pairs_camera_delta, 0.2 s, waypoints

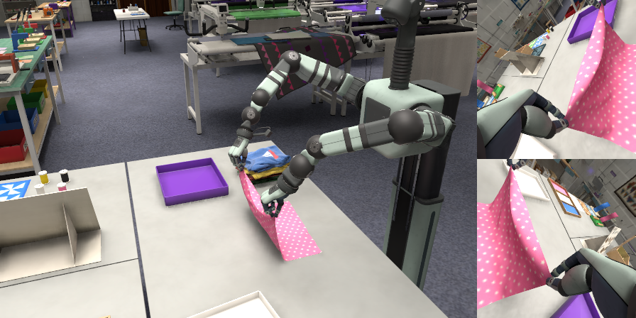R 11 35 1544, 13 88 46, -69 41 -59, 0, tips 12 36 104, 14 43 105, 5 38 52, -8 36 46. L 109 171 1260, 13 88 46, 98 -3 -22, 0, tips 14 -33 104, 15 -44 104, 6 -38 53, -8 -36 47. Base. Camera 893, -3 -90 -44

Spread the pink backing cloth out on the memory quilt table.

R: position x=-12 y=+14 z=+4 rotation rx=-0.3 ry=-0.4 rz=+0.8 thumb thumb_x=+2 thumb_y=+11 thumb_z=-4 index index_x=+2 index_y=-12 index_z=-5 middle middle_x=+0 middle_y=+0 middle_z=+0 ring ring_x=+0 ring_y=+0 ring_z=+0 | L: position x=-12 y=+15 z=+3 rotation rx=-0.3 ry=-0.4 rz=+0.8 thumb thumb_x=+0 thumb_y=-12 thumb_z=-5 index index_x=+2 index_y=+11 index_z=-5 ring ring_x=+0 ring_y=+1 ring_z=+1 | base forward=+0 left=+0 turn_left=+0.0
